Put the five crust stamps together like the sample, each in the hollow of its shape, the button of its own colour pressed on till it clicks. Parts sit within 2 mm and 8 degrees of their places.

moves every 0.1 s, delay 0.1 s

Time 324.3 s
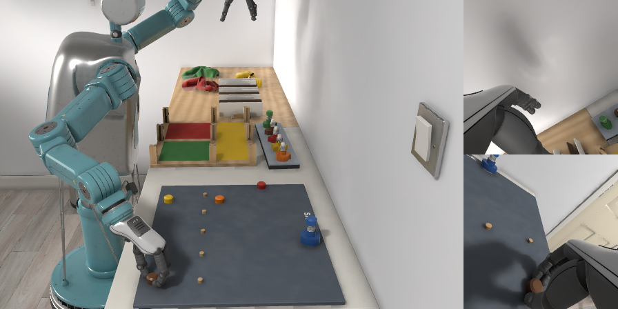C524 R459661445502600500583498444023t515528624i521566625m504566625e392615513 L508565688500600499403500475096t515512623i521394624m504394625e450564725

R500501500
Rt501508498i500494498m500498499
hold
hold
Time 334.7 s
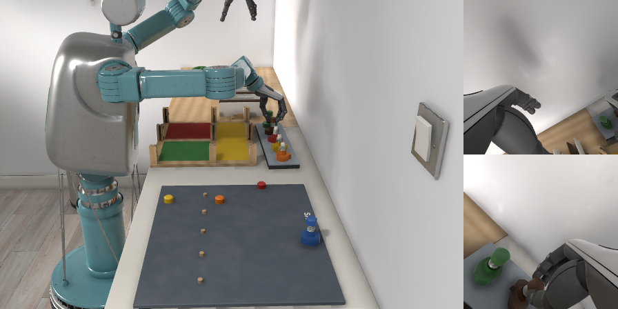C524 R538648650504600502600496505016t515532624i521563625m504563625e493595578 L507565688500600499403500475096t515512623i521394624m504394625e450565725

R500497500t501511497m500498499
R500495500t501508498i500493498m500499499
R500494500t501506499i500494499m500499500
R500495500
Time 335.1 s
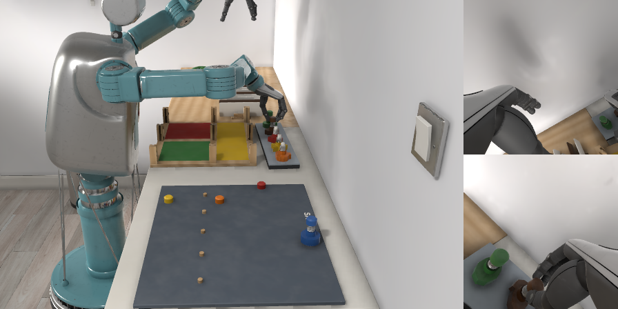C524 R538647650503600502600497505018t515531624i521563625m504563625e493594578 L508565688500600499403500475096t515512623i521394624m504394625e450564725

R500496500
R500496500i499495498
R500497500t500505498
R500498500t500504499i499496499m501500500
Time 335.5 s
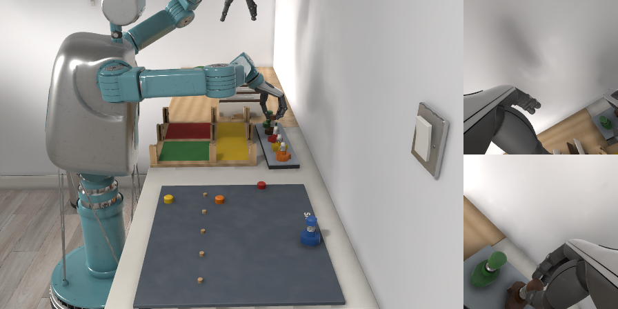C524 R538645650503600502600497505018t515531624i521563625m504563625e493593578 L508565688500600499403500475096t515512623i521394624m504394625e450564725

R500499500
R500499500t501506499i500496499m500499500
hold
Rt501507498i500495498m500497499
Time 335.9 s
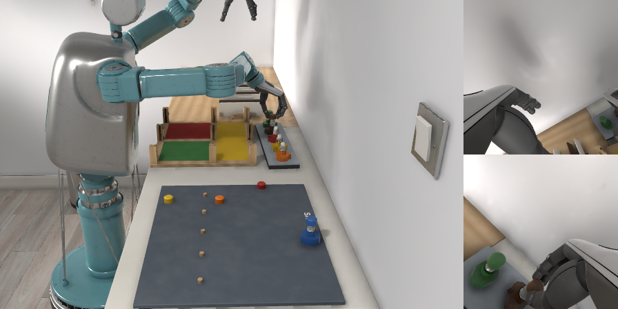C524 R538645650503600501600497505018t515530624i521563625m505564625e493593577 L508565688500600499403500475096t515512623i521394624m504394625e450564725

hold
Ri500495499
hold
R500500501498500501500
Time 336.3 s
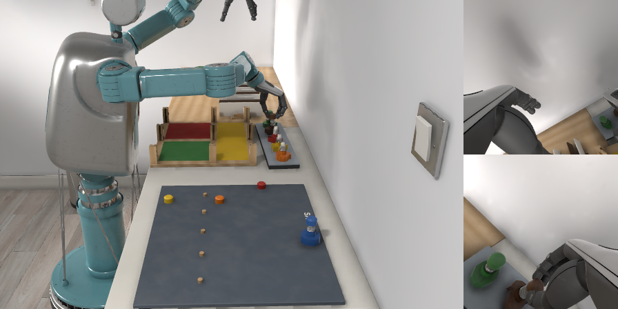C524 R538645650503600501600497505017t515531624i521563625m505564625e493593577 L508565688500600499403500475096t515512623i521394624m504394625e450564725

R500500501497500501500
R500500502496500501500
R500500502496500501500
R500500501
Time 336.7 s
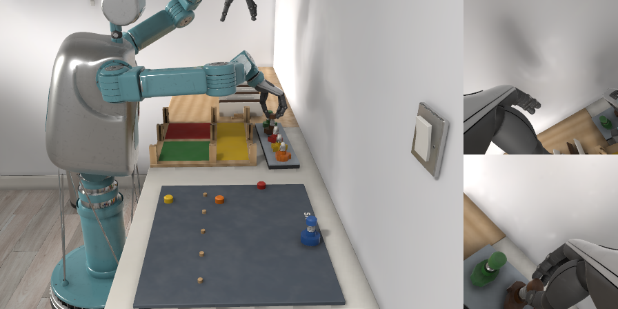C524 R538645650502600497600498505017t515531624i521562625m505564625e493592581 L508565688500600499403500475096t515512623i521394624m504394625e450564725

R501501500
R501502500
R500502500
hold
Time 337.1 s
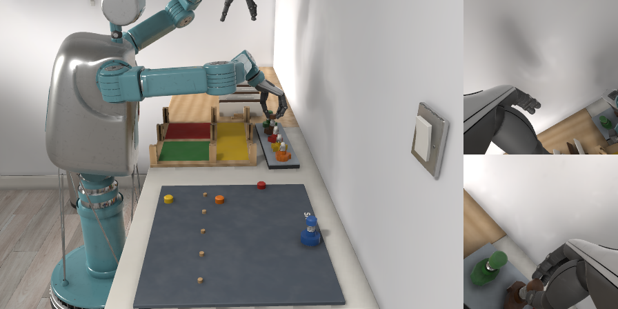C524 R538645651502600496600499505017t515531624i521562625m505564625e493593581 L508565688500600499403500475096t515512623i521394624m504394625e450564725

hold
hold
hold
R500501499501500500500
R500501499501500499500
